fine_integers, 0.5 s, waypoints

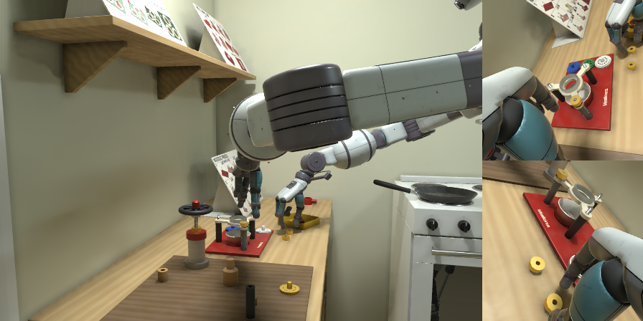R 655 -335 42, 1 0 -100, 69 72 0, 18, tips 21 31 153, 23 86 155, 9 53 92. L 685 27 184, 0 0 -100, -66 75 0, 75, tips 21 7 154, 21 -123 155, 8 -54 93. Base. Camera 281 1089 457, 37 -92 -12, -93 -37 -1
65494,-33450,4234,11631,29116,-22,1795,2145,3118,15348,2299,8564,15482,864,5343,9177,68525,2700,18445,11030,-29405,-30,7549,2122,731,15369,2106,-12298,15466,823,-5419,9257,0,0,0

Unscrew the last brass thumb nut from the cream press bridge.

66004,-33627,7659,12326,28902,-58,2407,2136,2645,15343,2224,8913,15482,838,5390,9257,70132,-839,17570,5705,-30868,39,5641,2134,-787,15373,2120,-11275,15477,823,-5418,9345,4,10,2
